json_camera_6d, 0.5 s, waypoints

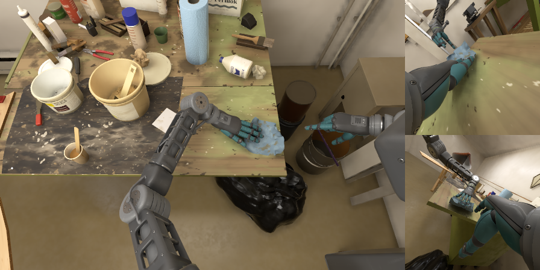R 401 1 805, -37 30 88, -88 -42 -23, 72, tips 15 -12 123, 15 105 123, 6 44 75, -10 40 66. L 115 7 913, 24 39 89, -94 -14 32, 30, tips 56 -104 74, 27 -144 97, 4 -154 101, -18 -145 97. Base. Camera 1587, -4 -46 -89
{"right": {"position": [0.401, 0.001, 0.805], "rotation": [-0.304, 0.854, -0.422, -0.877, -0.424, -0.226], "gripper": 0.072, "thumb": [0.015, -0.012, 0.123], "index": [0.015, 0.105, 0.123], "middle": [0.006, 0.044, 0.075], "ring": [-0.010, 0.040, 0.066]}, "left": {"position": [0.115, 0.007, 0.913], "rotation": [-0.253, 0.908, -0.333, -0.937, -0.145, 0.318], "gripper": 0.030, "thumb": [0.056, -0.104, 0.074], "index": [0.027, -0.144, 0.097], "middle": [0.004, -0.154, 0.101], "ring": [-0.018, -0.145, 0.097]}, "base": [0.000, 0.000, 0.000]}

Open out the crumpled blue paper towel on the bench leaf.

{"right": {"position": [0.400, 0.002, 0.805], "rotation": [-0.304, 0.853, -0.423, -0.877, -0.425, -0.226], "gripper": 0.071, "thumb": [0.015, -0.012, 0.122], "index": [0.015, 0.105, 0.123], "middle": [0.006, 0.044, 0.075], "ring": [-0.010, 0.041, 0.067]}, "left": {"position": [0.105, 0.018, 0.931], "rotation": [-0.249, 0.903, -0.351, -0.960, -0.181, 0.215], "gripper": 0.015, "thumb": [0.056, -0.104, 0.074], "index": [0.025, -0.120, 0.116], "middle": [0.004, -0.125, 0.124], "ring": [-0.018, -0.145, 0.097]}, "base": [0.000, 0.000, 0.000]}
